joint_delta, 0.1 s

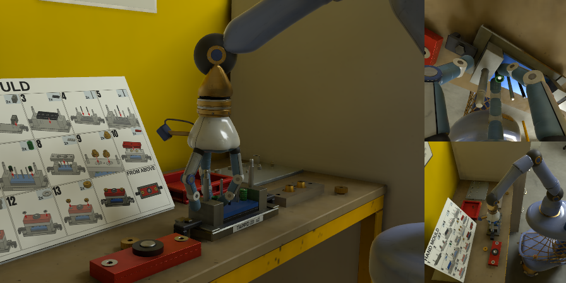R joints -7 29 33 102 -19 54 134, 446 250 57, 1 1 -100, 7 -100 -1, 32, tips 0 -43 146, 12 6 147, -13 8 147. Torso joints 445. Base. Camera -137 834 295, 70 -70 -16, -71 -71 1

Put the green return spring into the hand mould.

R498503497503497493502485t500500500i494499498m505499498
